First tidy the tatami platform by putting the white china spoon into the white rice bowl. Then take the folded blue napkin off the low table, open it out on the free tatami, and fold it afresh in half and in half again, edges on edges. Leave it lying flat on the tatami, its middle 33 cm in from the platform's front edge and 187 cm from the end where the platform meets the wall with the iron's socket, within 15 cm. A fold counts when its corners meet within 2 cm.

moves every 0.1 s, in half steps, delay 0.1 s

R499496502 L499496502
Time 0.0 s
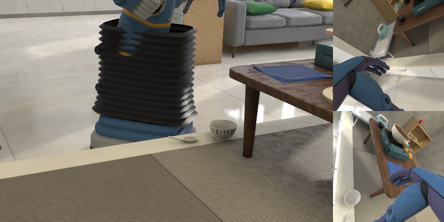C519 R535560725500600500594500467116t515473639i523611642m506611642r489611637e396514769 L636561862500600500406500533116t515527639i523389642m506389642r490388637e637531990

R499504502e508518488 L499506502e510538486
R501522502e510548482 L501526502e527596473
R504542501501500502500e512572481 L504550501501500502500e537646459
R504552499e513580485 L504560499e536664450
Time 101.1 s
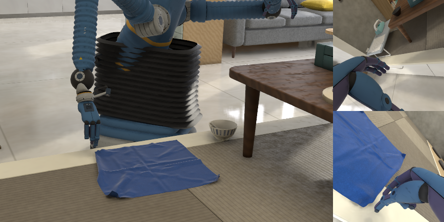C519 R437674671498600505536505407012t516520645i515559642m506535580r491532570e428520761 L636580862500600500406500533116t515527639i523389642m506389642r490388637e649585973

R501500498506506479500m500500496
R502502499508508475500i500499500m500500496r500501497
R503502497508508473500
R503502497509508471500t499499499i500503501m500498503r500499505
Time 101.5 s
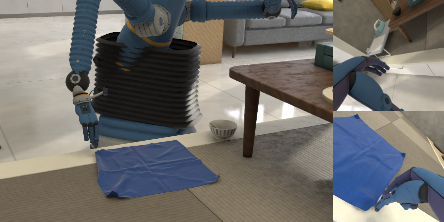C519 R438674670512599509532504405009t516523645i515556641m506536577r491532566e432522758 L636580862500600500406500533116t515527639i523389642m506389642r490388637e649585973

R503502497509510471500t499500499i500504501m500499502r500499506
R503502497508510473500
R503504497508508473500t498501500m500499501
R504504499507506477500
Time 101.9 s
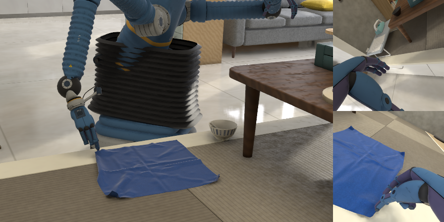C519 R440675670532594514527505404010t517523644i515560642m506536578r491532570e432527755 L636580862500600500406500533116t515527639i523389642m506389642r490388637e649585973

R500500500505506483500
R500498500501504490500
hold
Rt499501499m500499502
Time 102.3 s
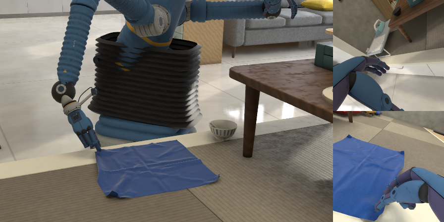C519 R441676669544588516524505403011t516522645i515560642m506536579r491532571e430531753 L636580862500600500406500533116t515527639i523389642m506389642r490388637e649585973

R499496502500500500500
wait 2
R498498501t499498499
R499502502
R499508502m500499502
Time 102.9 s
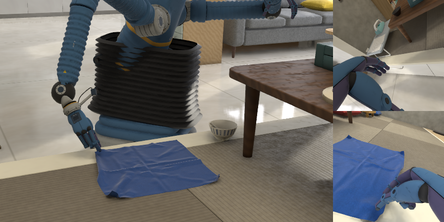C519 R441677669545588515524505403008t516525644i515560642m506536580r491532571e429532753 L636580862500600500406500533116t515527639i523389642m506389642r490388637e649585973

R500514500
R500518500
R499518502m500499501
R499512502
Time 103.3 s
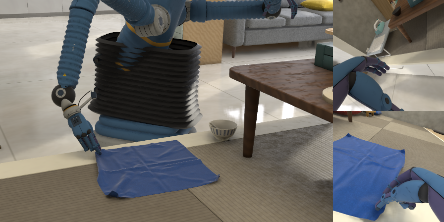C519 R441680669545588516524505403008t516525644i515560642m506535581r491532571e429534752 L636580862500600500406500533116t515527639i523389642m506389642r490388637e649585973

R499506502m500499500
Rt498498500m501499500
hold
R499498502
